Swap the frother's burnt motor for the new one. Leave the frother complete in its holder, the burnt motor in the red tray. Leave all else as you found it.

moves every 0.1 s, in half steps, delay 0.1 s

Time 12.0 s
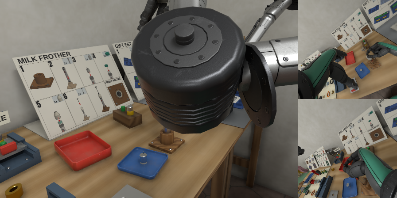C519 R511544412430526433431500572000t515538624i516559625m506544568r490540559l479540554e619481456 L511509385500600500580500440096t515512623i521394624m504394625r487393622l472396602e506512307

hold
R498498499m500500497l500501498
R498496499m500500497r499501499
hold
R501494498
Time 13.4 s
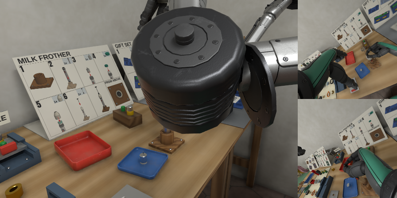C519 R511543412430526433431500572000t515538624i516559625m507545562r490542556l478542551e619480456 L511509385500600500580500440096t515512623i521394624m504394625r487393622l472396602e506512307

Lm502500500r502563471l505552499
Li502500500r502555450l507563471
Lr502528451l505543452
Lr501505472l502514460
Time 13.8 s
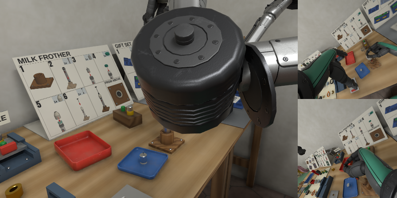C519 R511543412430526433431500572000t515538624i516559625m507545562r490542556l478542551e619480456 L511509385500600500580500440096t515512623i523394624m506394625r489455595l477447601e506512307

Ll501500484
Lr500499497l501500498
L500504500503498499500t500495501i500509501m500506500r500500498l500500497
L502514501511496497500t500489501i500514501m500511500e500508479
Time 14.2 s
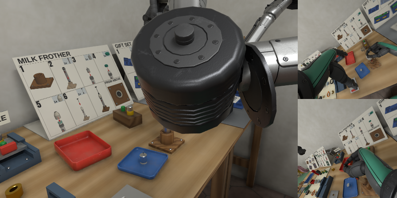C519 R511543412430526433431500572000t515538624i516559625m507545562r490542556l478542551e619480456 L511509385500600500580500440096t515512623i524395624m506394625r490460568l479462563e506512307

R500500500 L501524503516494495500t500489501i500514500m500512500e502516469
L499530502517492494500t500487500i500511500m500512500e503524465
R500500500 L499530502519490495500t500488500i500512500m500512500l501500500
R500502500 L499534502522490494500t500487500i500512500m500512500
